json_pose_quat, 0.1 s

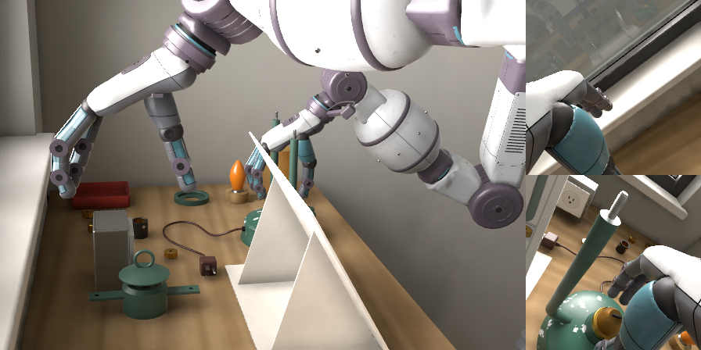R 511 -281 108, 0 0 -100, 100 -8 0, 65, tips 22 15 153, 34 100 154, 9 101 154. L 784 271 312, 0 0 -100, -100 0 0, 119, tips 21 14 152, 30 -130 154, 6 -130 154. Base. Camera 724 1145 598, -11 -95 -30, -99 11 3
{"right": {"position": [0.511, -0.281, 0.108], "rotation": [0.001, -0.735, -0.678, 0.000], "gripper": 0.065, "thumb": [0.022, 0.015, 0.153], "index": [0.034, 0.100, 0.154], "middle": [0.009, 0.101, 0.154]}, "left": {"position": [0.784, 0.271, 0.312], "rotation": [0.001, -0.707, 0.707, -0.002], "gripper": 0.119, "thumb": [0.021, 0.014, 0.152], "index": [0.030, -0.130, 0.154], "middle": [0.006, -0.130, 0.154]}, "base": [0.000, 0.000, 0.000]}

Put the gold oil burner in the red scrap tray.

{"right": {"position": [0.510, -0.280, 0.104], "rotation": [0.001, -0.735, -0.678, -0.001], "index": [0.033, 0.100, 0.154], "middle": [0.010, 0.100, 0.154]}}
